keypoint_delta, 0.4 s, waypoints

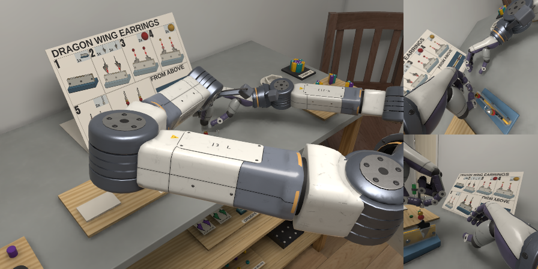R 22 661 963, -70 64 -32, -71 -56 43, 30, tips 15 25 124, 21 69 125, 4 69 125, -12 70 122, -27 72 109. L 7 615 853, -1 100 8, 6 8 -99, 0, tips 18 -36 106, 19 -54 107, 7 -45 63, -10 -43 56, -22 -42 51. Base. Camera 715, 0 60 80, 100 0 0

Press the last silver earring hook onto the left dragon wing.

R500500500503502497497497501t500499500i500500500r500501500l500500500 L503502490499501505494498513t501496498i500503498m500500500r500500500l501501501 B500500500
